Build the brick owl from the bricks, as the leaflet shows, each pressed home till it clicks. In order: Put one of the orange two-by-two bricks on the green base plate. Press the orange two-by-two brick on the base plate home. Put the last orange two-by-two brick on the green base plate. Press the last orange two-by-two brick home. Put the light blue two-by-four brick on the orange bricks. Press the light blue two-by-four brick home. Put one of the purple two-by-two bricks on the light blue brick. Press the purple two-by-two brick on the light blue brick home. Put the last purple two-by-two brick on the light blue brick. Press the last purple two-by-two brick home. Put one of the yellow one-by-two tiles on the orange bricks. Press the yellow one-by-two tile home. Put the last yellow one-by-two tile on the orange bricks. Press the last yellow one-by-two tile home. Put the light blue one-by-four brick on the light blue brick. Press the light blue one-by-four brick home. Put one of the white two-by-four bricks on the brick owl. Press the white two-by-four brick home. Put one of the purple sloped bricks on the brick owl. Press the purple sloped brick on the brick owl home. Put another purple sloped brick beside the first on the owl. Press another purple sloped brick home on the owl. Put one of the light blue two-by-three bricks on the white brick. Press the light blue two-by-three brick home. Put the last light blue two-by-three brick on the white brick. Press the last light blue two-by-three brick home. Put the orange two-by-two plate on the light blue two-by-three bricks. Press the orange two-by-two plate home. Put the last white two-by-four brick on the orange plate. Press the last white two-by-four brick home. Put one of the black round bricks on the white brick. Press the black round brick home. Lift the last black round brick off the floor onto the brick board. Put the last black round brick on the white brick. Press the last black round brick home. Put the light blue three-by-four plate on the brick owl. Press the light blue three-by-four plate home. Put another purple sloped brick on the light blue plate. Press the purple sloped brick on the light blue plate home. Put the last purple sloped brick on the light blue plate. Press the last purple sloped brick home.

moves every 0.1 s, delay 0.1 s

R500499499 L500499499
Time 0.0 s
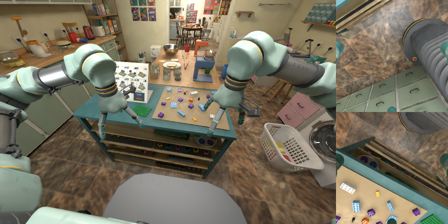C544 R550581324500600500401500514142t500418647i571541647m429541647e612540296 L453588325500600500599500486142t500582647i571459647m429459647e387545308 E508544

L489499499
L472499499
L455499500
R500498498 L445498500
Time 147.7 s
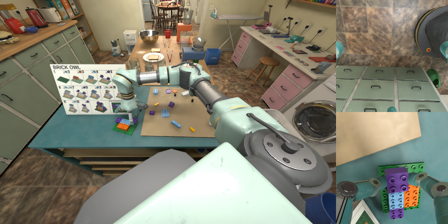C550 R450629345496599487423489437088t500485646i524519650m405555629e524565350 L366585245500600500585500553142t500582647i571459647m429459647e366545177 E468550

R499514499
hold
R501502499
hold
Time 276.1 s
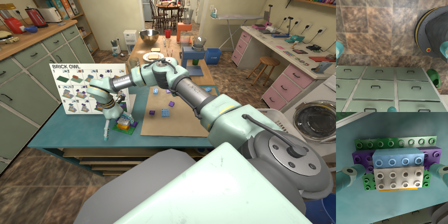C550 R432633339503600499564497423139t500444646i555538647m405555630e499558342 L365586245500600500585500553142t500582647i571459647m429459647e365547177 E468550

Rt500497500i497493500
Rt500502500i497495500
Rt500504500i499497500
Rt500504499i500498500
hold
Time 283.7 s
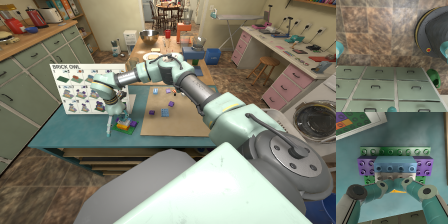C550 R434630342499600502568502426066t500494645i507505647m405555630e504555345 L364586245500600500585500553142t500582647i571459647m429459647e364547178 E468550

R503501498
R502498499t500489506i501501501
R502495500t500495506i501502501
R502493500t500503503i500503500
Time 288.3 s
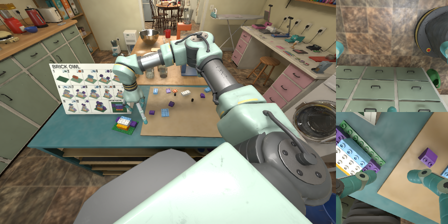C550 R460619351500600500600500510104t500466647i529517647m402557626e529543352 L366588242500600500584500554142t500582647i571459647m429459647e367549175 E468550

R526499513500476500500
R526499513500475500500
R526499513500475500500
R526499513500475500500
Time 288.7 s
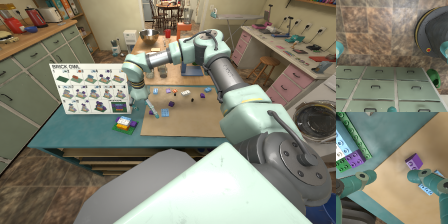C550 R467619355500600500593500536104t500466647i529517647m402557626e536542353 L366588242500600500584500554142t500582647i571459647m429459647e367549175 E468550

R526499513500475500500
R525499513500475500500
R524500513500476500500
R523501514500476500500
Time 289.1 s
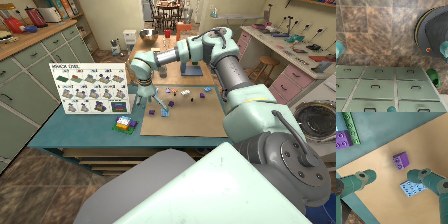C550 R475620359500600500580500560104t500466647i529517647m402557626e543541353 L366588242500600500584500554142t500582647i571459647m429459647e367549175 E468550

R522501514500476500500
R521501515500475500500
R520501515500475500500
R520501514500475500500
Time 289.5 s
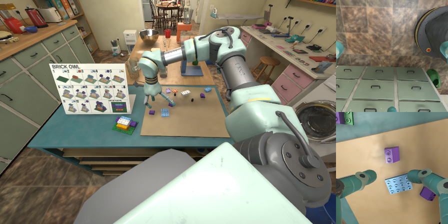C550 R481620364500600500562500579104t500466647i529517647m402557626e548541353 L366588242500600500584500554142t500582647i571459647m429459647e367549175 E468550

R520502514500475500500
R520502515500476500500
R520501515500475500500
R520501515500476500500
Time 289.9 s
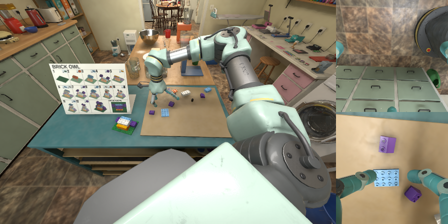C550 R487621369500600500539500592104t500466647i529517647m402557626e552540353 L366588242500600500584500554142t500582647i571459647m429459647e367549175 E468550

R520501515500475500500
R519501515500475500500
R520501515500475500500
R520502515500475500500
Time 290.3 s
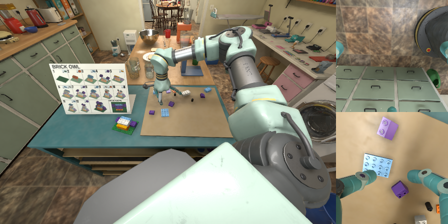C550 R492622374500600500512500599104t500466647i529517647m402557626e556540352 L366588242500600500584500554142t500582647i571459647m429459647e367549175 E468550

R520502515500476500500
R519502515501476500500
R519501514501475500500
R519501514500475500500
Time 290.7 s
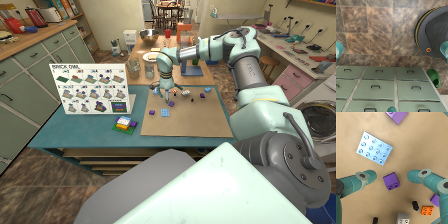C550 R498623379500600500486500599104t500466647i529517647m402557626e559541352 L366588242500600500584500554142t500582647i571459647m429459647e367549175 E468550

R520501515500475500500
R520502514500476500500
R519505514500477500500
R517509512500479500500
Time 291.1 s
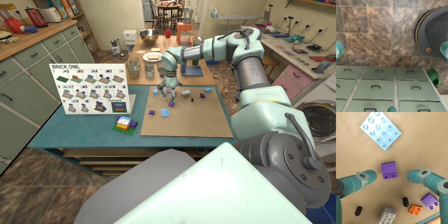C550 R504624384500600500460500592104t500466647i529517647m402557626e562541351 L366588242500600500584500554142t500582647i571459647m429459647e367549175 E468550

R512514509500485500500
R508516505500491500500
R504513502
hold
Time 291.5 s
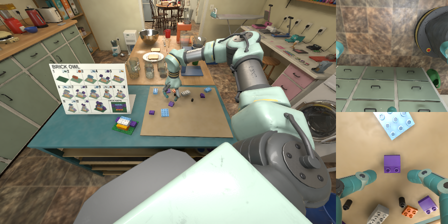C550 R507628386500600499448501586104t500466647i529517647m402557626e563544351 L366588242500600500584500554142t500582647i571459647m429459647e366549174 E468550

hold
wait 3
R500499499
hold
R500499499
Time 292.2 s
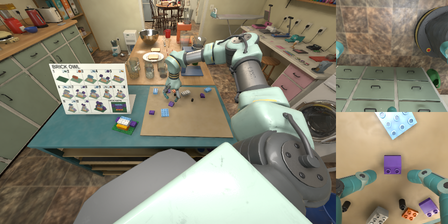C550 R507629386500600500448500585104t500466647i529517647m402557626e563544352 L366588242500600500584500554142t500582647i571459647m429459647e367549174 E468550

R500499499
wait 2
R500508498
R500516497
R500519497
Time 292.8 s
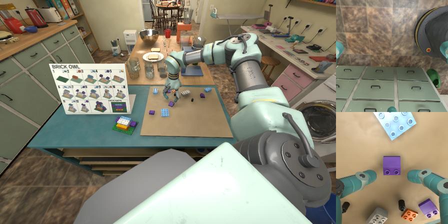C550 R506631386500600500448501585104t500466647i529517647m402557626e562546352 L366588242500600500584500554142t500582647i571459647m429459647e367549175 E468550

R501517498
R501514499
R501512499
R501511499
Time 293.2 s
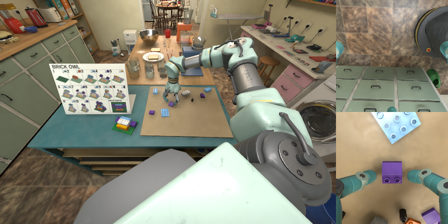C550 R506637386500600499448501585104t500466647i529517647m402557626e561548352 L366588242500600500584500554142t500582647i571459647m429459647e367549174 E468550

R501511499
hold
hold
hold
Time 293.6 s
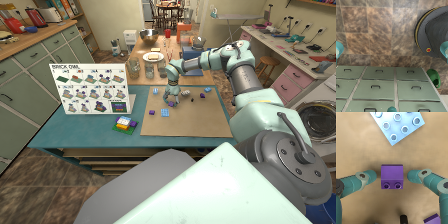C550 R506640386500600500448501585104t500466647i529517647m402557626e561550352 L366588242500600500584500554142t500582647i571459647m429459647e367549174 E468550

hold
Rt500509500i491495500
Ri493496501
Ri492496501
Ri491495499
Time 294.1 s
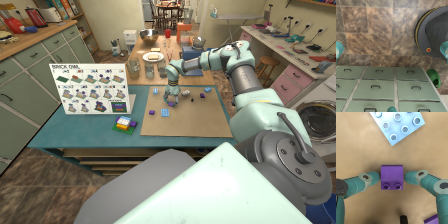C550 R506640386500600500448500585095t500474647i523514648m402557626e561550352 L366588242500600500584500554142t500582647i571459647m429459647e367549174 E468550

Rt500504499i491494499
Rt500507497i491493498
Rt500509496i491491497
Rt500511496
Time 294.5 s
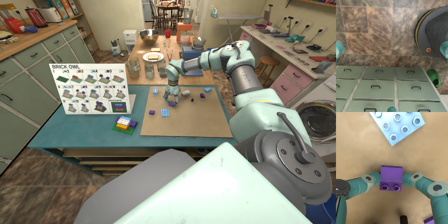C550 R506639386500600500448500585092t500474647i519513649m402557626e561550352 L366588242500600500584500554142t500582647i571459647m429459647e367549175 E468550

Rt500511496
hold
hold
R501498500
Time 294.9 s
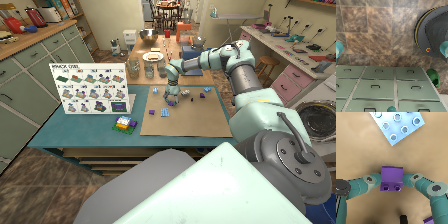C550 R507637386500600500449500586091t500476646i518514649m402557626e561548352 L364586244500600500585500553142t500582647i571459647m429459647e364547177 E468550

R501496500
R501493500
R501489499
R501484499
